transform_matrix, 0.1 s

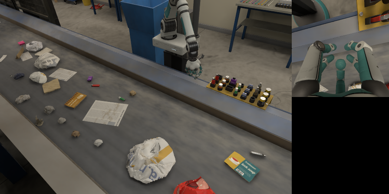R 323 422 231, -11 4 -99, 91 40 -9, 36, tips 0 -30 147, 30 -10 146, 16 22 147, 13 -17 93, -25 -8 147. Base. Camera 1474 1055 1189, -53 -53 -66, -65 75 -8
matrix: -0.395 0.912 -0.111 0.323 0.915 0.402 0.040 0.422 0.081 -0.085 -0.993 0.231; gripper: 0.036; thumb: 0.000 -0.030 0.147; index: 0.030 -0.010 0.146; middle: 0.016 0.022 0.147; ring: 0.013 -0.017 0.093; little: -0.025 -0.008 0.147
base: 0.000 0.000 0.000

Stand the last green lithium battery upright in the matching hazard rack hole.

matrix: -0.258 0.951 -0.172 0.366 0.959 0.274 0.077 0.373 0.120 -0.145 -0.982 0.216; thumb: 0.000 -0.030 0.146; index: 0.029 -0.009 0.146; ring: 0.013 -0.017 0.094; little: -0.025 -0.009 0.147
